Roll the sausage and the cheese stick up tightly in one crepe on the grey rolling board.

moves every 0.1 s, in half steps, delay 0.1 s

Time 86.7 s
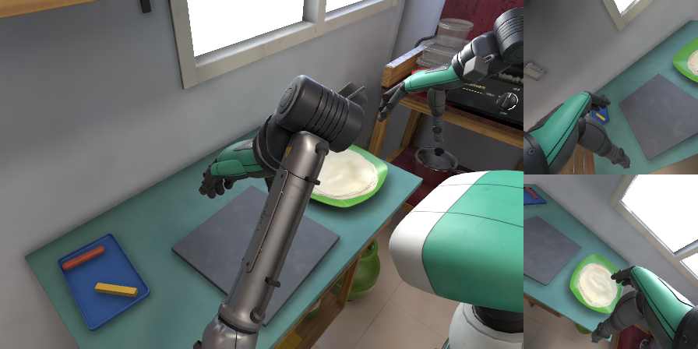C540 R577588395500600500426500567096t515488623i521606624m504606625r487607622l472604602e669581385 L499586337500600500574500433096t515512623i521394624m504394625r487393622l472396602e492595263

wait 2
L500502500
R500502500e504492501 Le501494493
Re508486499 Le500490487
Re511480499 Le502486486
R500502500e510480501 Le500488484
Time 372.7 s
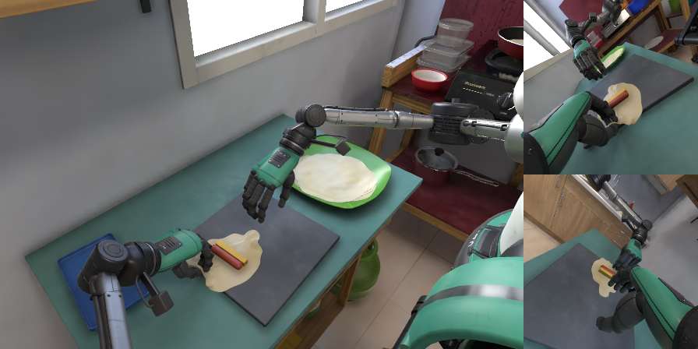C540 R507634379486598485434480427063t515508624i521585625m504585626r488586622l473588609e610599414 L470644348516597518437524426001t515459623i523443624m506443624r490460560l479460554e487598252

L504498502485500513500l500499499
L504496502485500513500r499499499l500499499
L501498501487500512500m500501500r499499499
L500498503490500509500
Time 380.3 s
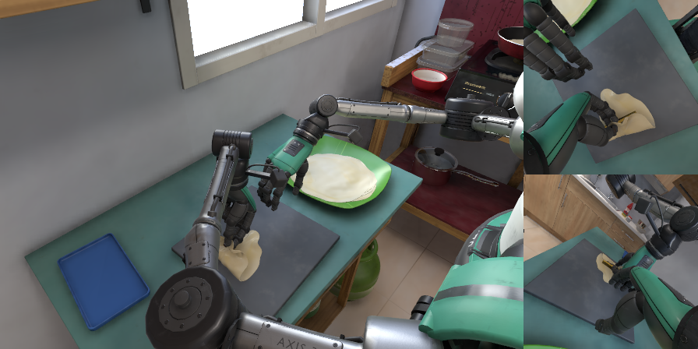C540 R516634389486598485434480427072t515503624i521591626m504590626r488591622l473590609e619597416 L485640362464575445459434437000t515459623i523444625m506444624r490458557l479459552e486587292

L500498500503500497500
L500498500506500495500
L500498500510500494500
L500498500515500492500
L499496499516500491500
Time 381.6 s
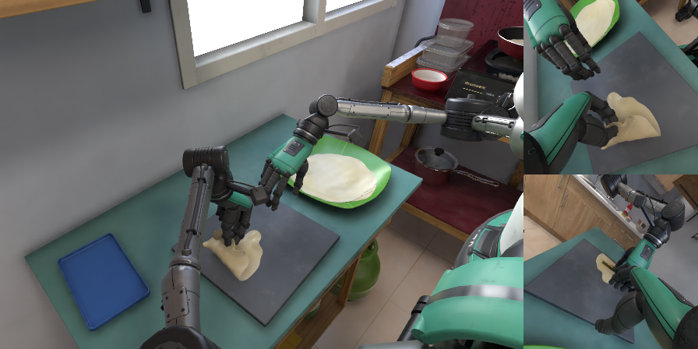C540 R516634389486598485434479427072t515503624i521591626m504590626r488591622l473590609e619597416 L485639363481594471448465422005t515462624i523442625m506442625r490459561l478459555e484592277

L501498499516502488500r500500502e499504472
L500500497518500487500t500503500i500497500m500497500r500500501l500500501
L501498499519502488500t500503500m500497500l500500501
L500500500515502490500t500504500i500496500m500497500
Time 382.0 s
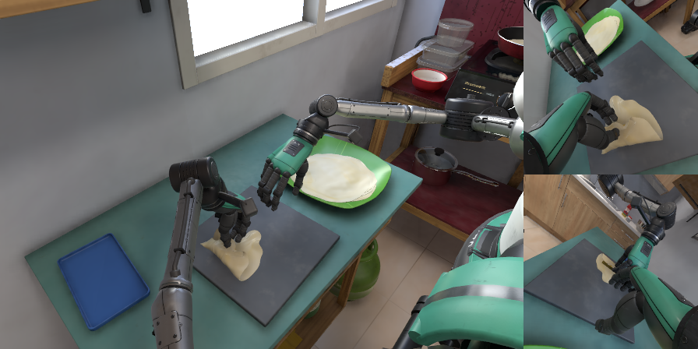C540 R516634389486598485434479427072t515503624i521591626m504590626r488591622l473590609e619598416 L486640363488598482445478420012t515466624i523440625m506439625r490460565l479461559e484593271

L501500501513502491500t500503500m500497500
L501500501512502492500t500503500i500497500
L500500500509500495500
L500500500t500501500
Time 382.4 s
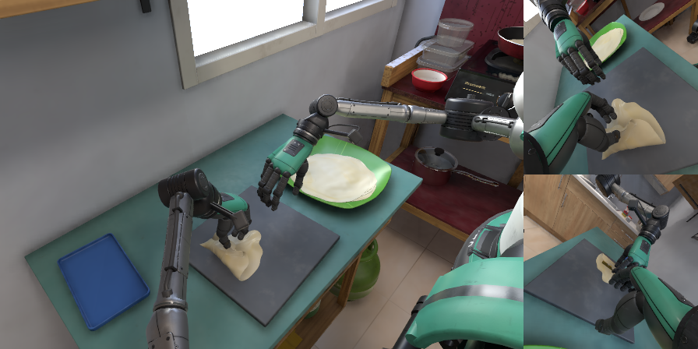C540 R516634389486598485434480427072t515503624i521591626m504590626r488591622l473590609e619597416 L486640364495600493442492419020t515471624i523436625m506435625r490460566l479461559e484595267

L500500500501500499500
hold
hold
L500498500
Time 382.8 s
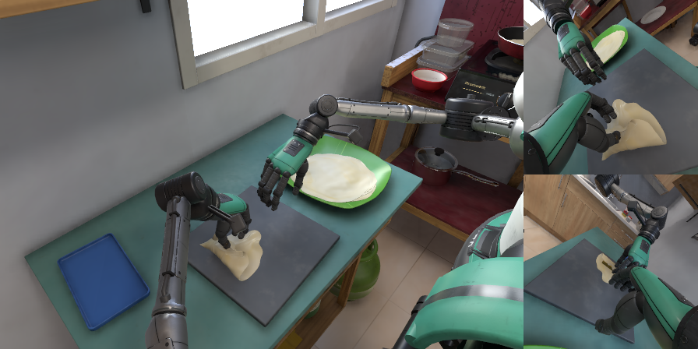C540 R516634389486598485434480427072t515503624i521591626m504590626r488591622l473590609e619597416 L486640364497600496442496418022t515472624i523434625m506435625r490460566l479461559e484596266

L501496499
L503494500
L500492500
L500492500
L499492499
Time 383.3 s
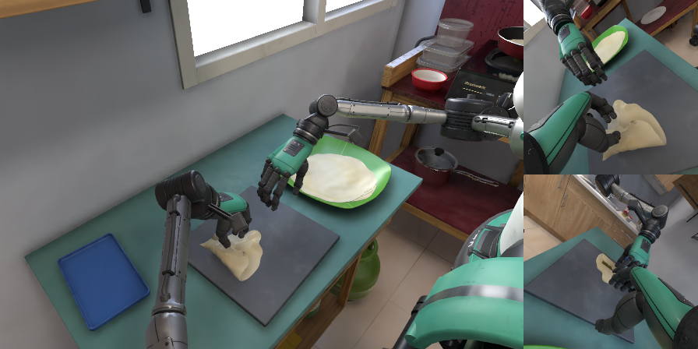C540 R516634389486598485434480427072t515503624i521591626m504590626r488591622l473590609e619597416 L486639364497600496442496418022t515472624i523434625m506435625r490460566l479461559e484596266

L499492499
L499492499
hold
L501496499
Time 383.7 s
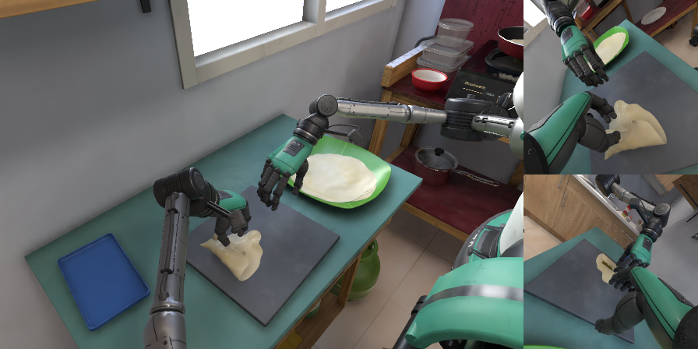C540 R516634389486598485434480427072t515503624i521591626m504590626r488591622l473590609e619597416 L486637364497600496442496418022t515472624i523434625m506435625r490460566l479461559e484595266

hold
L500498500
hold
hold
R499500499t500499500m500501500r500501500 L499494496
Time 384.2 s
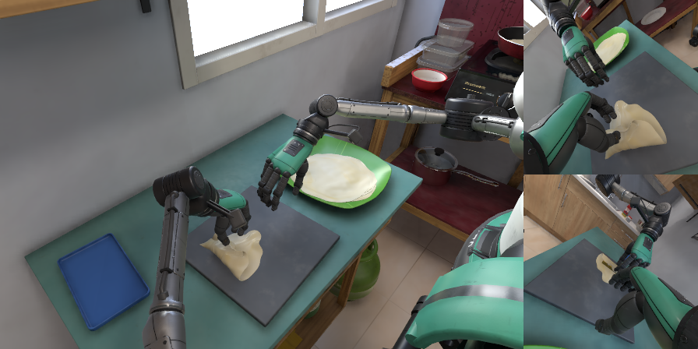C540 R516634389486598485434480427072t515503624i521591626m504590626r488591622l473590609e619597416 L486637364497600496442496418022t515472624i523434625m506435625r490460566l479461559e484595266

R495502494503500497500t500498500i500502500m500502500r500502500l499505498 L498490494
R492504491506500495500m500502500r500502500 L493486493
R489504488506500495500t500497500i500503500m500503500r500503500l499505498 L489484491m500499500
R487504485507500493500l499505498 L488486487500502500500
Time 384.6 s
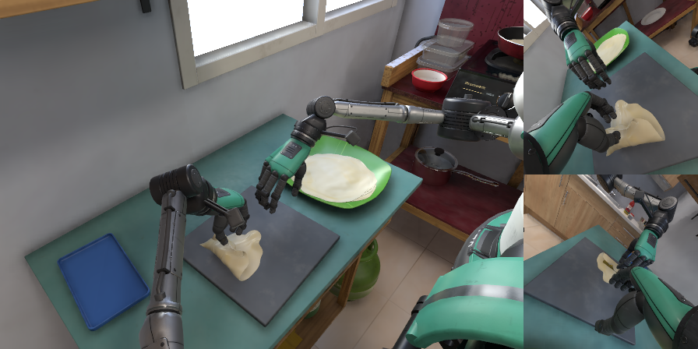C540 R515634388488598487434482427075t515502624i521592626m504592626r487592622l473591609e617597416 L485635363497600496442495418022t515472624i523434625m506435625r490460566l479461559e484594265

R485506484509500492500t500497500i500502500m500503500r500503500l499505498 L488492484501504499500t500501500
R484506482509500492500i500502500l500505498 L485494484
R485506484509500492500t500497500i500503500m500503500r500503500l500505498 L484494482501504499500i500499500
R485506484509500492500 L484496479501504499500
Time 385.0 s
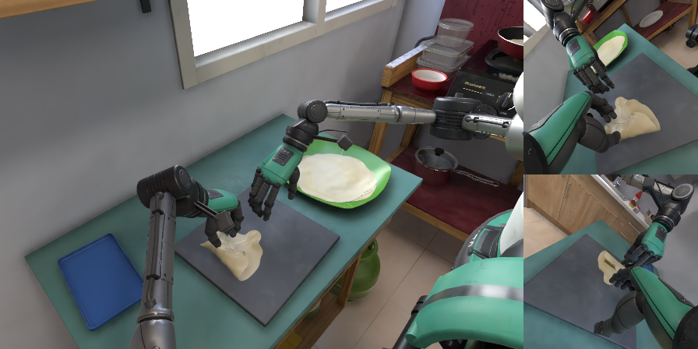C540 R512636385494600494433492426082t515498624i521596626m504595626r487596622l473595607e611596415 L482633360498600497441497420023t515473624i523434625m507434625r490460566l479461559e484593263

R484506485509500492500t500497500i500502500m500503500r500503500l500503499 L483496475501504499500t500501500m500499500
R485506484509500492500 L483496475501506499500
R485506484510500494500t500498500i500502500m500503500r500502500l500502499 L482496476501506499500
R487506485510500494500 L482498476503504497500
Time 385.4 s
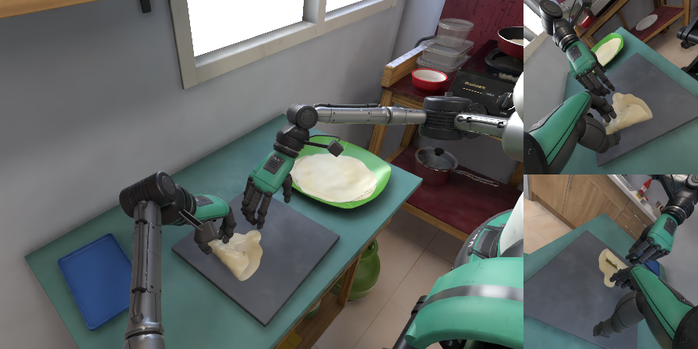C540 R508637382500600500433501426089t515495624i521598626m504598626r487599622l473598606e605595414 L478632354499600499437498422025t515473624i523433625m507433625r490460566l479461559e484593259

R488504487507500493500t500499500i500502500r500502500l499503499 L484498476501504499500
R491502490504500496500t500499500 L488498481
R495502494503500497500 L492498488499502499500
R497502497 L496500496
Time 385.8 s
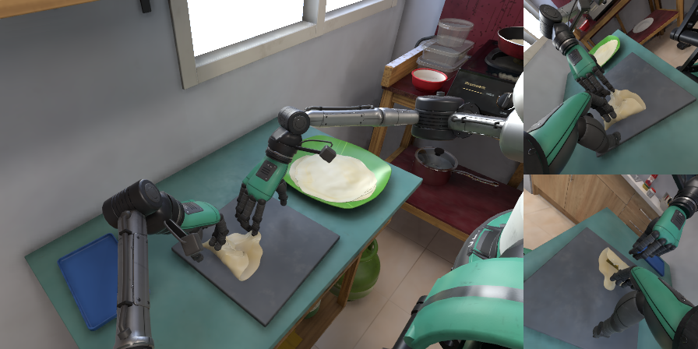C540 R506639379505600505433507426092t515493624i521601626m504600626r487601622l472601604e600594412 L475632350500600500436500424025t515474624i523433625m507433625r490460566l479461559e484592256

hold
hold
hold
R501500499503500497500t500499500i500501500m500502500r500501500l500501500
R501504501504500496500t500498500i500502500m500503500r500502500l500501499
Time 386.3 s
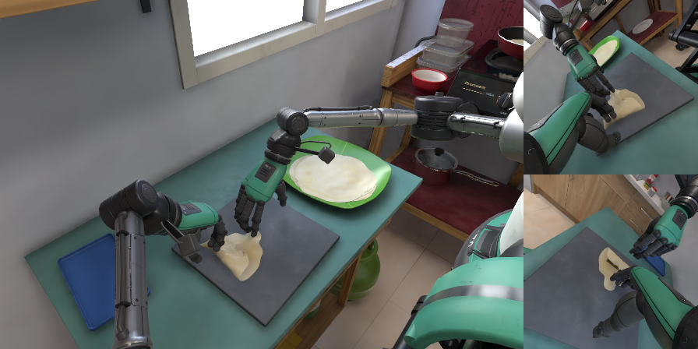C540 R506639379505600506433508426093t515493624i521601626m504600626r487601622l472601604e599594412 L475632350500600499435500424025t515474624i523433625m507433625r490460566l479461559e484592256

R501506501504500496500
R501506499504500496500t500498500i500501500m500502500r500503500l500503499e493490501
R501506499504500496500 Le499492496
R500504500504500496500t500498499i500503499m501502499r500502500l500504498
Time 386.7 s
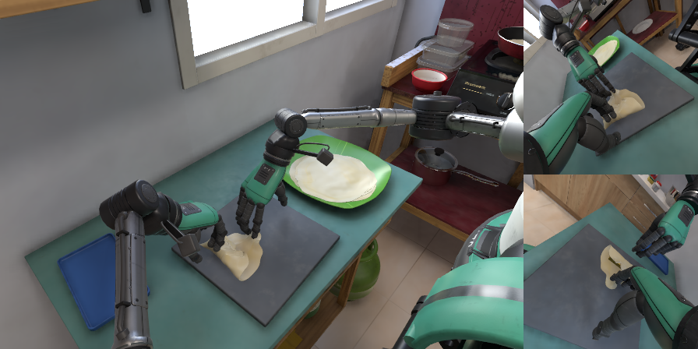C540 R506640380508599509433512426096t515491624i521602626m503603626r487603622l472599605e598593412 L475632350500600499435500424025t515474624i523433625m507433625r490460566l479461559e484592256

R503504500504500496500
R503504500504500496500m500501500
R504502504
R505500506
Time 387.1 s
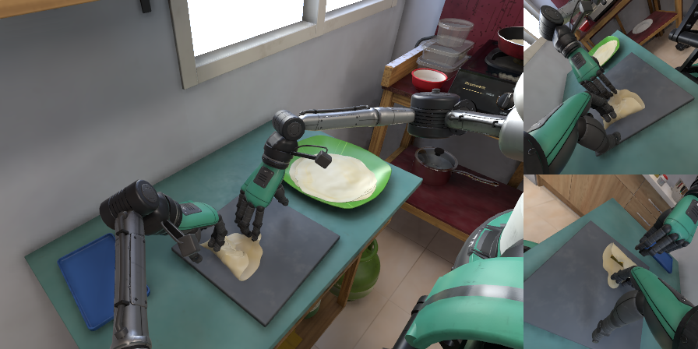C540 R507641380511599512434517427096t515489623i522605625m504605625r487606622l472604602e596592412 L475632350500600499435500424025t515474624i523433625m507433625r490460566l479461559e484591256

R509500510
R512500513
R513500515
R513500515
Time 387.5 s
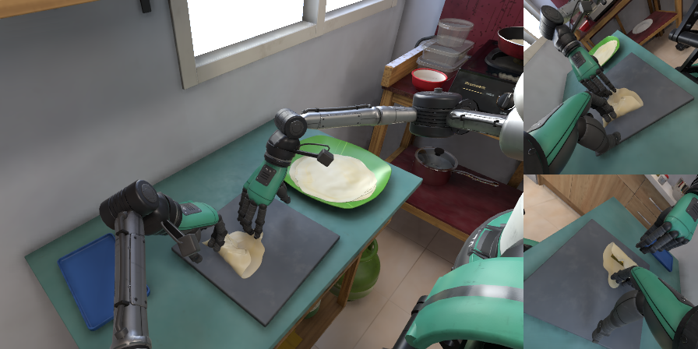C540 R508641381511599513434517427096t515489623i522605625m504606625r487606622l472604602e598592412 L475632350500600499435500424025t515474624i523433625m507433625r490460566l479461559e484591256

R515500514
R516500515
R513500515
R511500512
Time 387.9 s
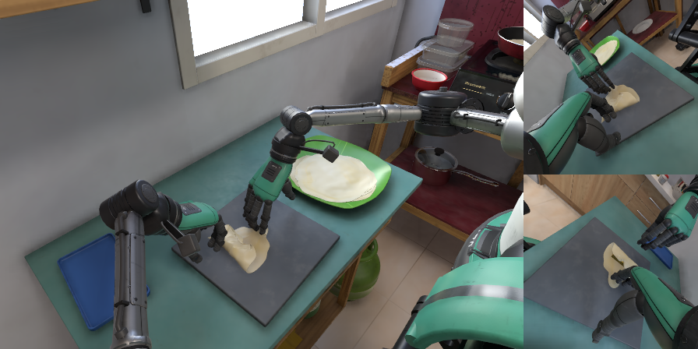C540 R512641385511599513434517427096t515489623i522605625m504606625r487606622l472604602e601592414 L475632350500600499435500424025t515474624i523433625m507433625r490460566l479461559e484591256

R509500510
R507500507m501499500
R504500504
hold
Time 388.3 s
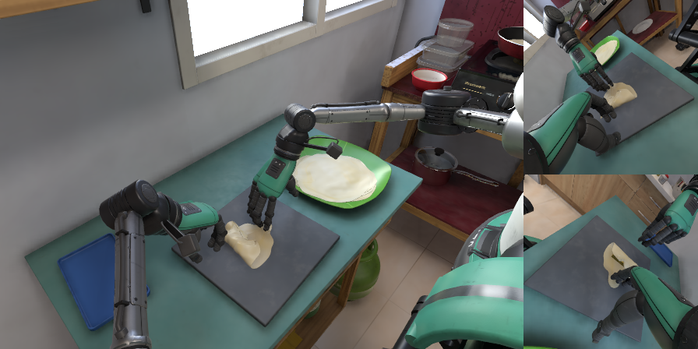C540 R513641387511599513434517427096t515489623i522605625m504606625r487606622l472604602e604592415 L475632350500600499435500424025t515474624i523433625m507433625r490460566l479461559e484591256

hold
hold
R503500503
R507500507m499499500
R511500512
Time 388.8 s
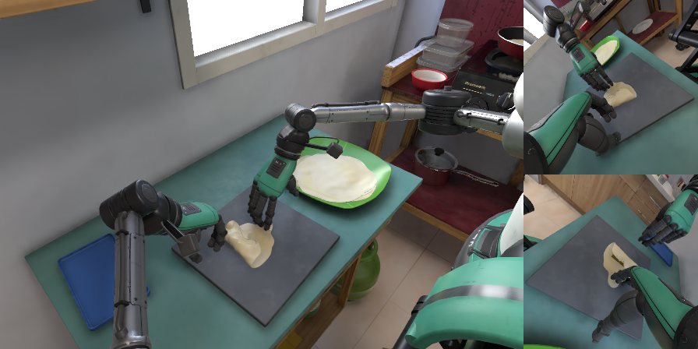C540 R514641388511599513434517427096t515489623i522605625m505605625r487606622l472604602e604592415 L475632350500600499435500424025t515474624i523433625m507433625r490460566l479461559e484591256

R515500516
R519498521
R521498521501500499500
R521498521m500500501
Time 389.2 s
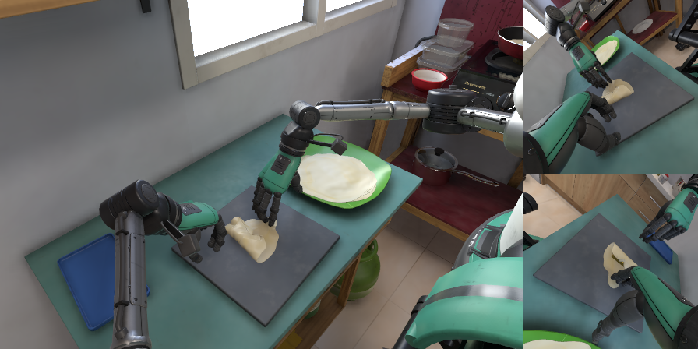C540 R517641391511599513434517427096t515489623i522605625m504605625r487606622l472604602e607592416 L475632350500600499435500424025t515474624i523433625m507433625r490460566l479461559e484591256

R521498521m500501500
R520498522
R520498522
R520500522
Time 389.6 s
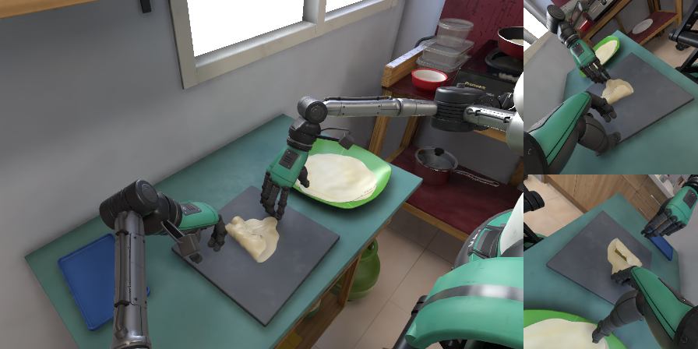C540 R521641396512598513434518427096t515489623i522605625m504605625r487606622l472604602e612591417 L475632350500600499435500424025t515474624i523433625m507433625r490460566l479461559e484591256

R519500521
R517500519
R516500518
R513500515
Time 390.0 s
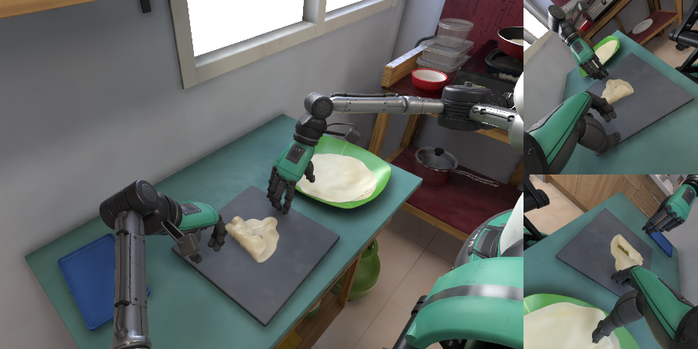C540 R525641400512598513434518427096t515489623i522605625m504605625r487606622l472604602e616591418 L475632350500600499435500424025t515474624i523433625m507433625r490460566l479461559e484591256

R511500509
R507500505
hold
hold
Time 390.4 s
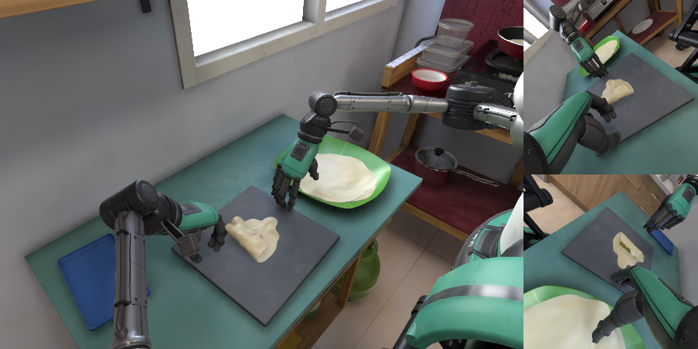C540 R528641402512598513434518427096t515489623i522605625m504605625r487606622l472604602e618591418 L475632350500600499435500424025t515474624i523433625m507433625r490460566l479461559e484591256

hold
R497496497e497492503
R493492493
R489492488499500501500
R487494485
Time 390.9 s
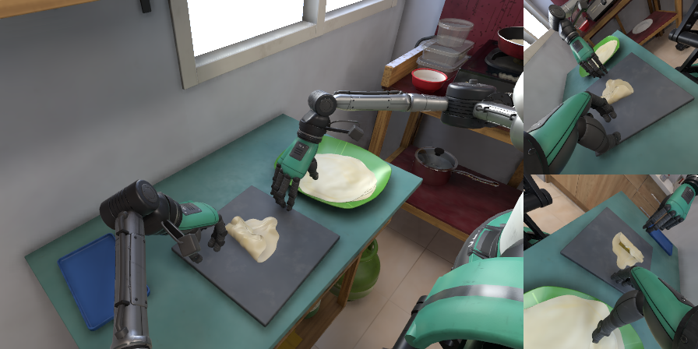C540 R527640402512598513434518427096t515489623i522605625m504605625r487606622l472604602e618590419 L475632350500600499435500424025t515474624i523433625m507433625r490460566l479461559e484591256

R481496482
R479496479
R477498477
R479500476
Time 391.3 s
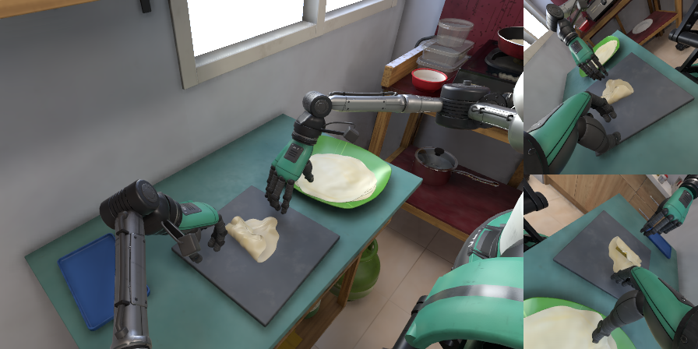C540 R523640398512599512434517427096t515489623i522605625m504605625r487606622l472604602e614590418 L475632350500600499435500424025t515474624i523433625m507433625r490460566l479461559e484591256

R480500478
R481500479
R485502484
R490506485
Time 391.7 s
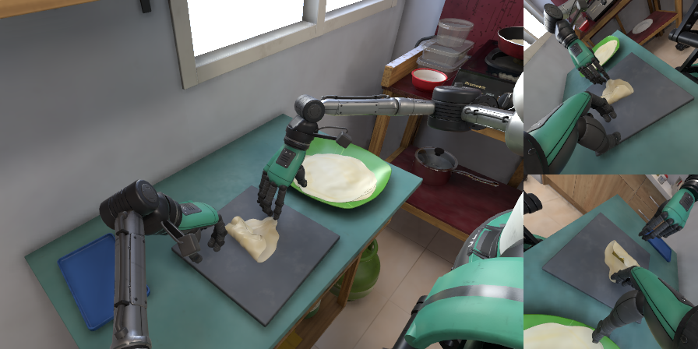C540 R519640394512599513434517427096t515489623i522605625m504605625r487606622l472604602e609591417 L475632350500600499435500424025t515474624i523433625m507433625r490460566l479461559e484591256

R494508490
R495510494501500499500
R500506500
R505502503
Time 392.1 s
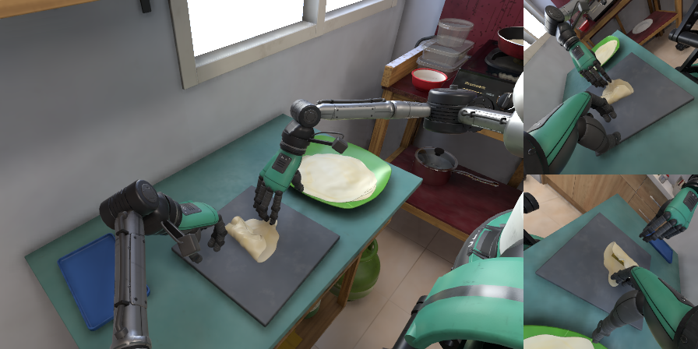C540 R517641391512598513434517427096t515489623i522605625m504605625r487606622l472604602e607592416 L475632350500600499435500424025t515474624i523433625m507433625r490460566l479461559e484591256

R511502509
R513502515
R515502516m501499501
R516502518
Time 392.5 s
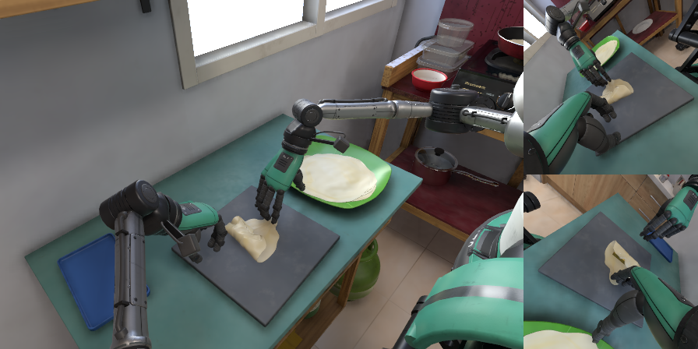C540 R518641393512598513434517427096t515489623i522605625m504606625r487606622l472604602e609592416 L475632350500600499435500424025t515474624i523433625m507433625r490460566l479461559e484591256

R517502519
R520502520m500497501
R519502521
R517502522
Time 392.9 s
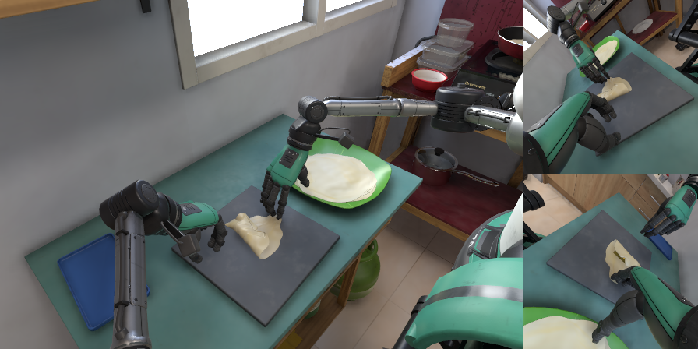C540 R522641396511599513434517427096t515488623i522605625m504607625r487606622l472604602e612591417 L475632350500600500435500424025t515474624i523433625m507433625r490460566l479461559e484591256

R517504519e515492505
R517504517m500498500
R517504517
R515502516m500498500 L500500500
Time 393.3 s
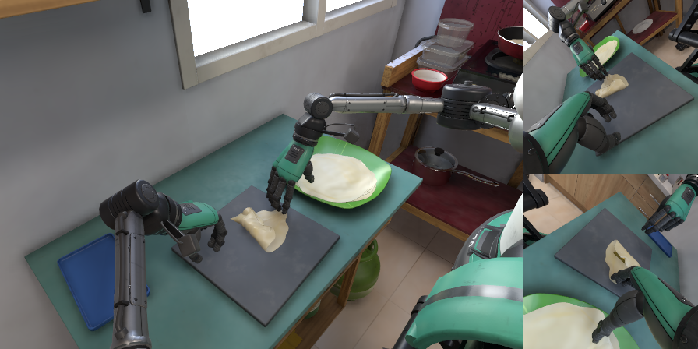C540 R525641400511599513434517427096t515488623i522605625m504606625r487606622l472604602e616590418 L475632350500600500435500424025t515474624i523433625m507433625r490460566l479461559e484591256

R512502513
R509502508501500499500
R507502505
Rm499499501
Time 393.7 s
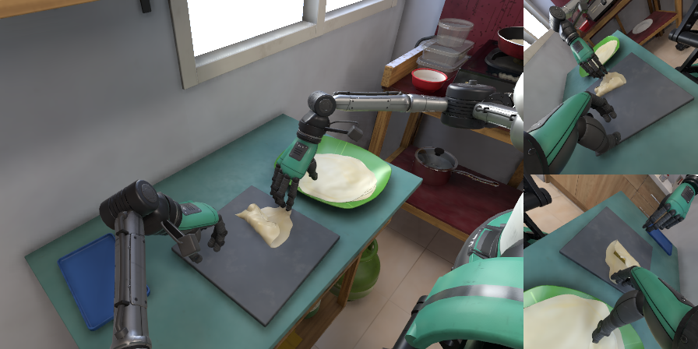C540 R527641403511598513434517427096t515488623i522605625m504605625r487606622l472604602e618590419 L475632350500600499435500424025t515474624i523433625m507433625r490460566l479461559e484591256

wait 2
R501500501
R500496500m500499500
R499494501
R496492498500500500500
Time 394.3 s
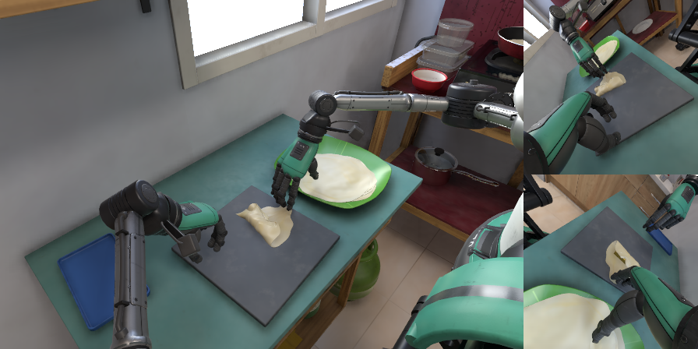C540 R527641403512598513434518427096t515488623i522605625m503605626r487606622l472604602e618590419 L475632350500600499435500424025t515474624i523433625m507433625r490460566l479461559e484591256

R495494494499500501500m500501500
R495498491
R494500490
R494500490
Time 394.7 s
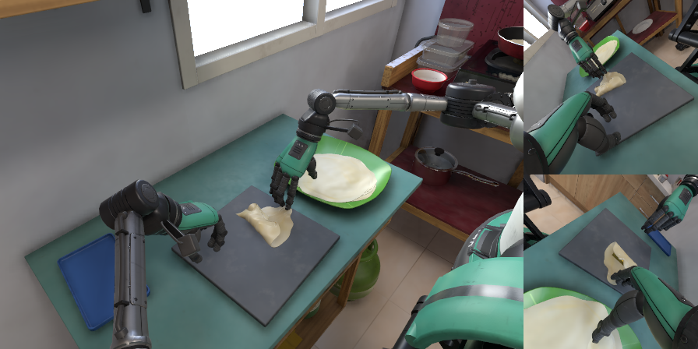C540 R526640402511599513434517427096t515488623i522605625m504605626r487606622l472604602e617590419 L475632350500600499435500424025t515474624i523433625m507433625r490460566l479461559e484591256

R493502493
R496506496
R497506497
R499504499
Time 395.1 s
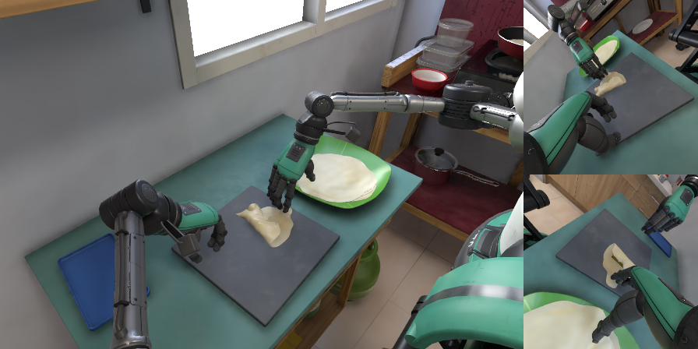C540 R525641400511599513434517427096t515488623i522605625m504605626r487606622l472604602e616590418 L475632350500600499435500424025t515474624i523433625m507433625r490460566l479461559e484591256

R501502501
R503502503
R505502506
R507500507
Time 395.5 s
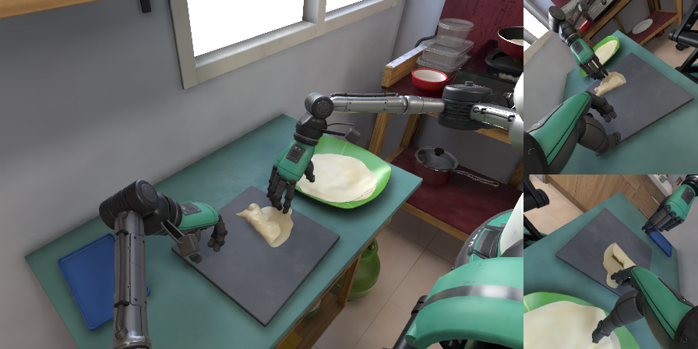C540 R525641400511599513434517427096t515488623i522605625m504605625r487606622l472604602e616591418 L475632350500600499435500424025t515474624i523433625m507433625r490460566l479461559e484591256

R508502509m501500500
R509502510
R509502510
R508502509m500498500
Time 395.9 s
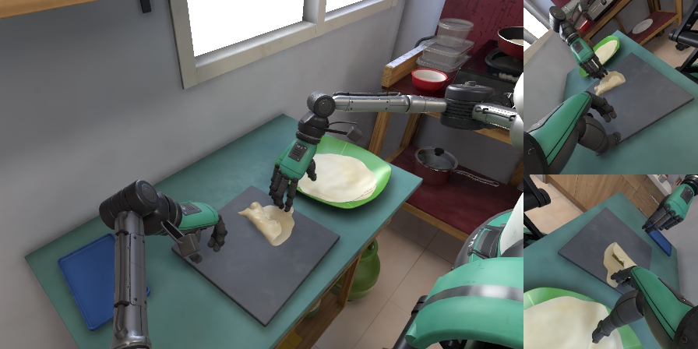C540 R526641402511599513434517427096t515488623i522605625m504607625r487606622l472604602e618591418 L475632350500600499435500424025t515474624i523433625m507433625r490460566l479461559e484591256

R505502506
R504502504
Rm500498501
hold
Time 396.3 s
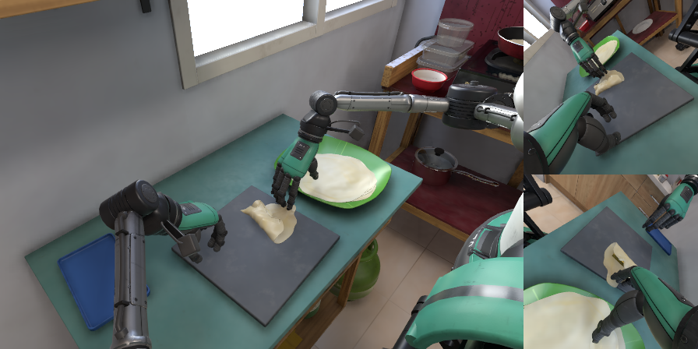C540 R528641404511599512434517427096t515488623i522605625m504606625r487606622l472604602e619590419 L475632350500600499435500424025t515474624i523433625m507433625r490460566l479461559e484591256

hold
R500498497t500505502i499499500r500495500l500497502
R496496493t501509503i499497501m500497501r500494500l500496502
R491494487t500506501i500496501m500495500r500498500
R487492485t500505500i500491501m500493500r500495500l500496502
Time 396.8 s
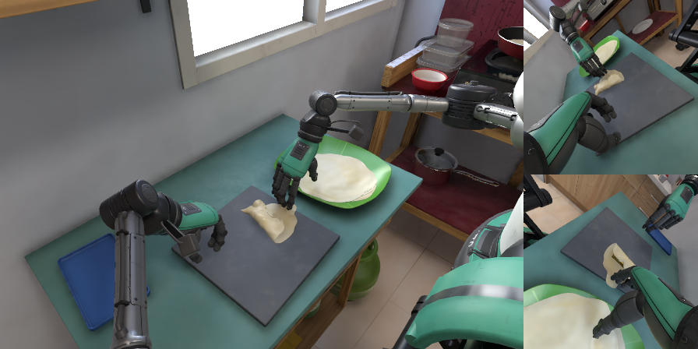C540 R527641403511599513434517427093t515495625i521603625m504604626r487601622l472600604e619590419 L475632350500600499435500424025t515474624i523433625m507433625r490460566l479461559e484591256

R483494481501500499500t500506499i500489500m500489499r500496500l500495503
R480498478t500501500i500499500m499500500r500495500l500497502
R480500478t500506500i500499500m500499500r500494500l500496502
R480500478499500501500t500503500i500497500m500495500r500497500
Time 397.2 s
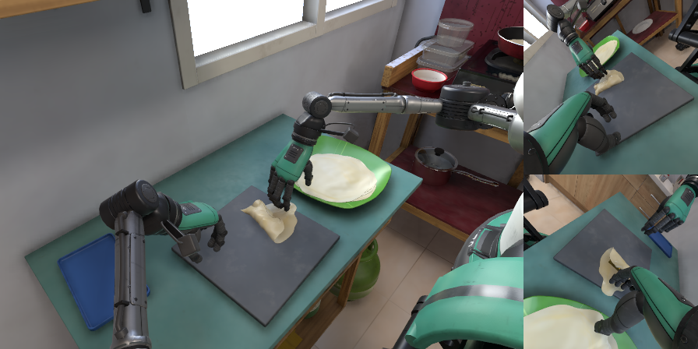C540 R523640399512598513434518427081t515500625i521595626m504597625r487596622l472596607e614591418 L475632350500600499435500424025t515474624i523433625m507433625r490460566l479461559e484591256

R480502478494500505500t500508500i500490500m500488500r500493500l500493502
R483506481488500511500t500509500i500491500m500488500r500489500l501489502e500508497
R489508488485500513500t500509500i500491500m500488500r500489500l500489501
R497508497486500515500t500508500i500491500m500490500r500489500l500495500
